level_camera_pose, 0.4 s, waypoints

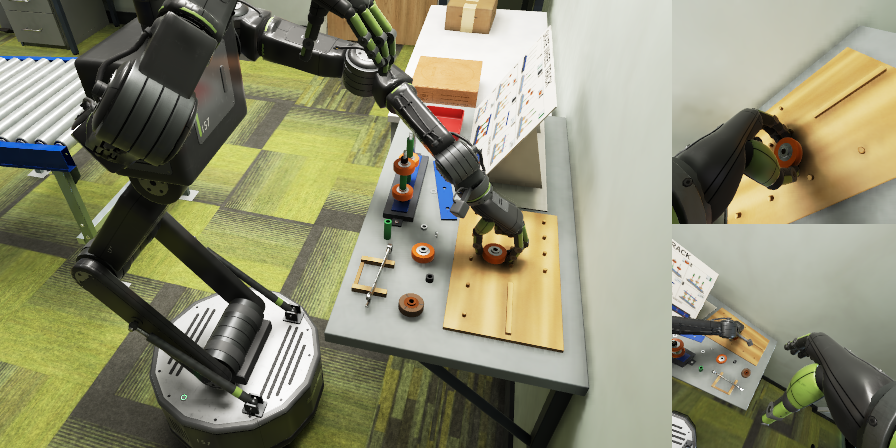R 3 318 706, 0 100 0, 96 0 -27, 96, tips 15 -12 123, 21 106 124, 4 106 125, -13 107 122, -28 104 102. L 303 774 769, 0 100 0, -96 0 27, 42, tips 15 -16 124, 24 -73 125, 6 -73 125, -10 -40 64, -21 -39 58. Base. Camera 1599, -2 67 75, 100 3 0
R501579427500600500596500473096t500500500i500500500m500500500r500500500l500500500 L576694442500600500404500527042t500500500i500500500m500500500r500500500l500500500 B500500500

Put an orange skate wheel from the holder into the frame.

L575687443500600500404500527027t500491499i499503500m500504499r500500497l501499497
